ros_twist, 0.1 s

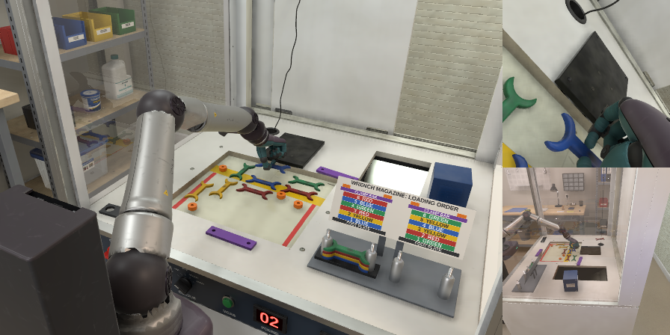R 776 76 14, 3 -26 -96, 100 -1 3, 3, tips 18 33 106, 18 59 108, 6 44 64, -10 42 57, -22 42 52. Base. Camera -337 -417 693, 78 40 -49, 46 -89 1

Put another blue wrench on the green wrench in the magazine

twist: {linear: {x: -0.181, y: -0.123, z: 0.050}, angular: {x: 0.00, y: 0.00, z: 0.00}}
gripper: {position: 0.000}
thumb: {thumb_x: 0.000, thumb_y: 0.000, thumb_z: 0.000}
index: {index_x: 0.000, index_y: 0.000, index_z: 0.000}
middle: {middle_x: 0.000, middle_y: 0.000, middle_z: 0.000}
ring: {ring_x: 0.000, ring_y: 0.000, ring_z: 0.000}
little: {little_x: 0.000, little_y: 0.000, little_z: 0.000}
cmd_vel: {linear: {x: 0.000, y: 0.000}, angular: {z: 0.00}}
